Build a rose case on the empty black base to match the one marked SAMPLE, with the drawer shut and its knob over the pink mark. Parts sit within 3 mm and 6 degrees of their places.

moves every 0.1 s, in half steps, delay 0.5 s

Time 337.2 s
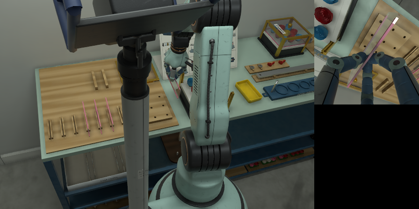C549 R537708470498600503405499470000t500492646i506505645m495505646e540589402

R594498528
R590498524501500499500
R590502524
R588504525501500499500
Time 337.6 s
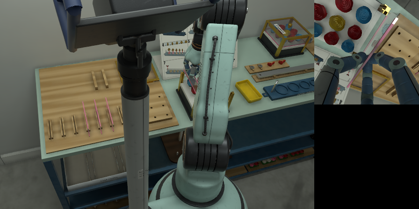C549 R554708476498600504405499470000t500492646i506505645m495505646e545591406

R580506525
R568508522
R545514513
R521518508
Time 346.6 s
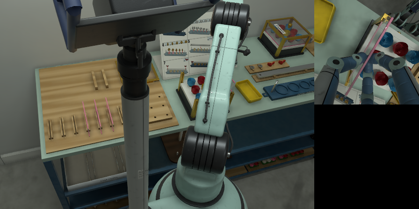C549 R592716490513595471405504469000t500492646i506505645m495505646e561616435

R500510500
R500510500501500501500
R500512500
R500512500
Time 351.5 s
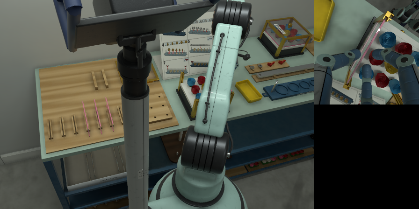C549 R592720489512597477405504468024t500480647i517510647m482511647e561614433

R415492475507500505500
R408498473510500505500
R408498473511500506500
R406498472510500508500
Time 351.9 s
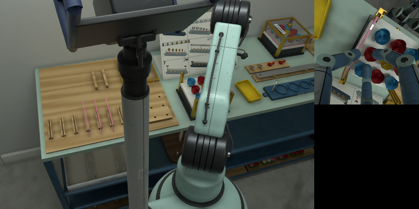C549 R588717488512597477405504468024t500480647i517510647m482510647e559611431

R406500472508502506500
R405500470508502506500
R408500470510500508500
R411500470511500506500
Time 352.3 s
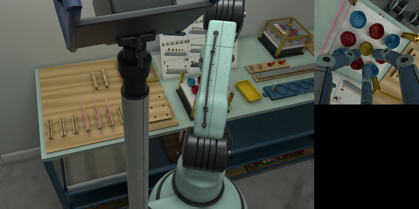C549 R570715482510598483405504468024t500480647i517510647m482511647e551603423

R413500473510500505500
R413500473508500506500
R414502471508500506500
R411504468
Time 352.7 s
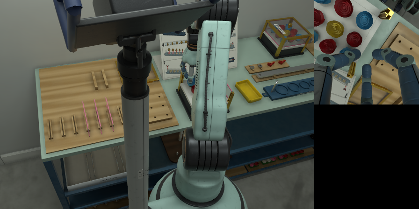C549 R550715476506599490405503469024t500480647i517510647m482511647e543597415

R407504469
R405506473500500503500
R406510474
R406514474
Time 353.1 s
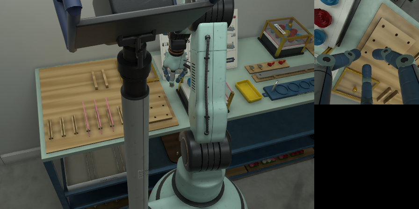C549 R530715470502600498405502469024t500480647i517510647m482511647e537593408

R408518473
R409522475
R410526476
R415532475
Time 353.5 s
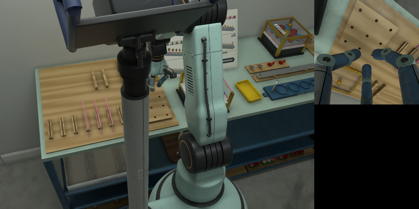C549 R510716463501600500405501469024t500480647i517510647m482511647e531592405

R419536476
R432542478
R445546485
R464542490
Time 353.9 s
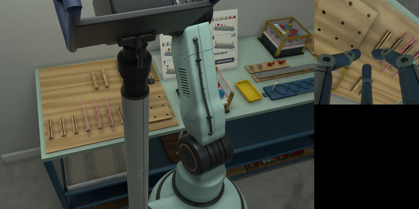C549 R490719457501600500405501469024t500480647i517510647m482511647e522594406

R478532493
R490520495
hold
R500500500
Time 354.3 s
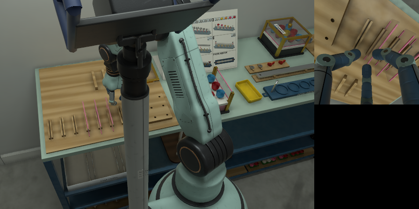C549 R472729451501600500405501469024t500480647i517510647m482511647e510602410

hold
R500502500
R500510500
R499522499500502500500
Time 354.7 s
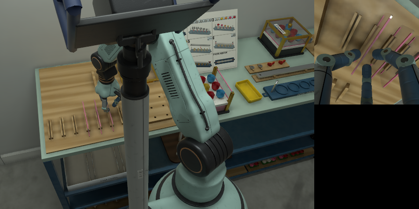C549 R467734450500600500405500469024t500480647i517510647m482511647e507604411

R496528498
R494528500
R496524501
R499516501
R500510500
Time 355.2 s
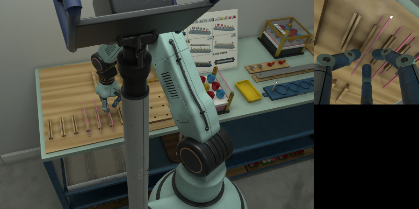C549 R467735450500600500405500469024t500480647i517510647m482511647e506605412

R499510499
R499508499
hold
hold
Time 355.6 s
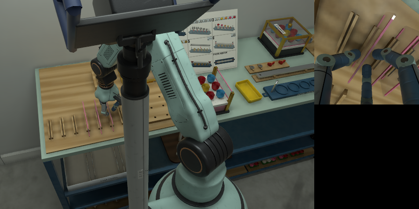C549 R466741450500600500405500470024t500480647i517510647m482511647e504608414

Rt500503500i497498500m503498500
Rt500505500i496497500m504497500
Rt500505500i496497500m504497500
Rt500502499i497499499m503498499
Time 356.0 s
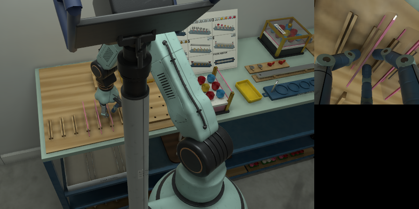C549 R466743449500600500405500470024t500480647i517510647m482511647e503610415

Rt500507497i490495495m510494495
Rt500502499i497498498m503498498
Rt500507497i491495495m509495495
Rt500511495i488493493m512493493
Rt500512494i486492491m514492491
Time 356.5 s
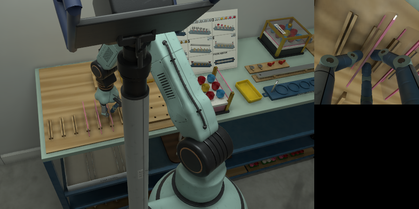C549 R466743450500600500405500470015t500485647i513507647m486508647e503610415

Rt500514492i485490489m515491489
Rt500515492i484490489m516490489
hold
hold
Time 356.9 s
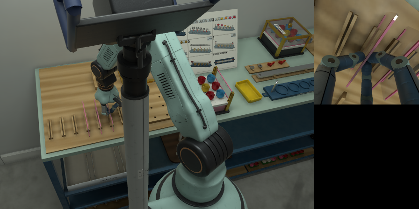C549 R466743450500600500405500470003t500489645i507504643m493505643e503610415

Ri484490488m516490488
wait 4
Rt500509495i490494493m510494493
Rt500502499i498499499m502499499
Rt500498500i501501500m499501500
Rt500497500i503501500m497501500
hold
hold
Rt500498500i502501500m498501500
hold
Rt500498500i504502501m497502501
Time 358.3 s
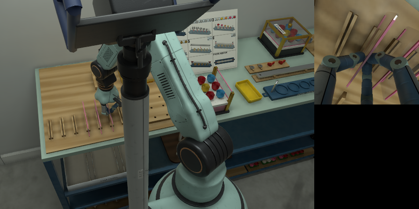C549 R466743450500600500405500470005t500487645i507505644m492505644e503610415

Rt500497501i505503502m496503502
R499500501i505503502m495503502
R497502500t500497501i504502502m496502502
R497504500t500498501i503501502
Ri502501501m498501501
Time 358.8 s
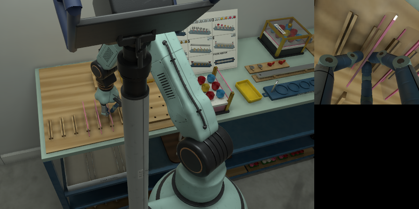C549 R466743450500600500405500470010t500485645i510506643m489506643e503610415

hold
Rt500503500i497498500m502499500
Rt500505500i496498500m503498500
Rt500505500i496498500
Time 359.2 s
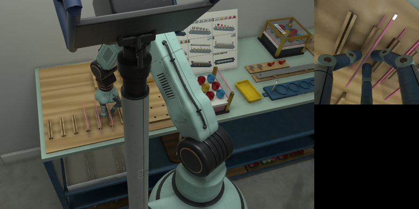C549 R466743449500600500405500470019t500482646i515509646m485509646e503610415

Rt500505500i496498500m503498500
Rt500505500i496498500m503498500
Rt500505500i496497500m504498500
Rt500505500i496497500m504498500
Rt500500499i495497500m504498500
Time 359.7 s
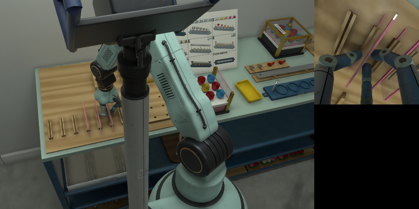C549 R466744450500600500405500470017t500484647i514508646m485509646e502610415

Rt500499499i495496499m504497500
Ri495496499m505497500
Ri499499499m505497500
Rt500507497i492495495m507495495
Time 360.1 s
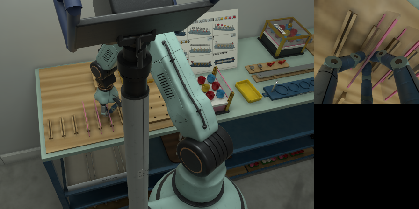C549 R466744450500600500405500470008t500489647i510506647m489507646e502610415

Rt500515492i482489487m516490487
Rt500522487i473485478m524486479
Ri474485478
hold
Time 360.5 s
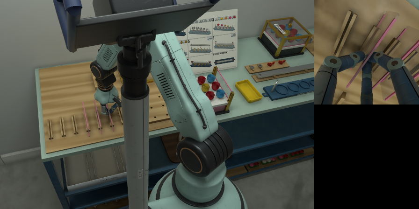C549 R466744450500600500405500470004t500488647i507504648m492505647e502610415

Ri475485479
hold
hold
R500496500
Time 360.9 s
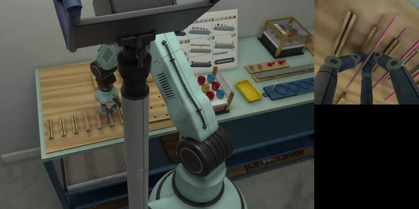C549 R466744450500600500405500470000t500490646i505503646m495503646e502610415

R500492500
R500486500
R500482500
R500478500
R500474500
R500470500
R501466499
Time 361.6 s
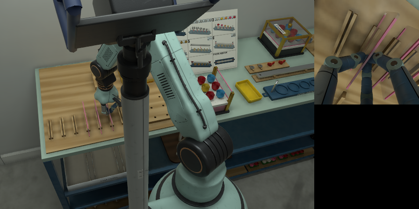C549 R466743450500600500405500470000t500490646i505503646m495503646e503610415

R504452502
R511436506
R528430515
R546432523
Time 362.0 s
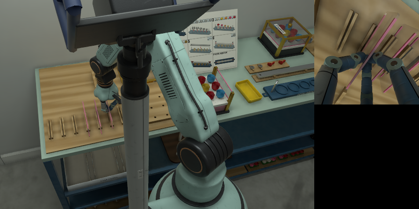C549 R466737450500600500405500470000t500490646i505503646m495503646e505606412

R561442531
R572456534500502500500
R568470533500510500500
R557478530500518500500
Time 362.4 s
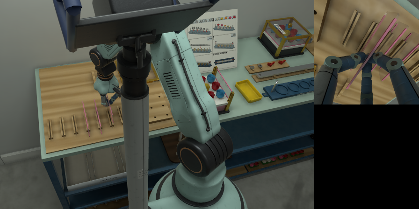C549 R467728450500600500405500470000t500490646i505503646m495503646e509601409

R544484525499524499500
R537486520499528499500
R532490517499530499500
R528492515497532500500
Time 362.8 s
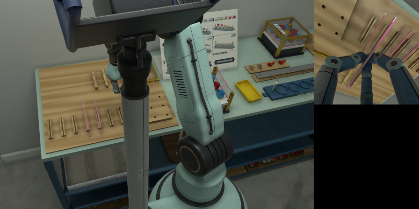C549 R479715457500600500404500471000t500490646i505503646m495503646e519595405

R526492514499532501500
R526492514500530500500
R525494512499530499500
R522494512499532499500
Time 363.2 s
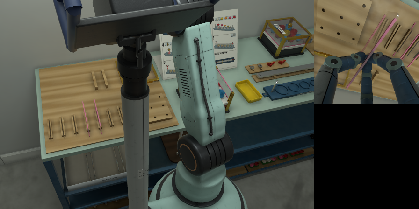C549 R491711463499600500401499490000t500490646i505503646m495503645e525593405

R522494512500530500500
R524494511500530500500
R525496512499530501500
R528498515499530501500
